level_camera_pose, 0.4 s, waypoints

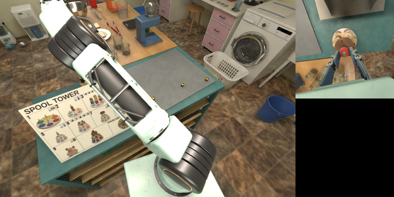R -341 466 569, 0 100 0, -79 0 -61, 37. Base. Head -18 54. Camera 696, 0 81 58, 100 0 0
R415616392500600500421500439037 B500500500 E500500

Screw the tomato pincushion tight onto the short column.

R415617392500600500420500440052 E503499
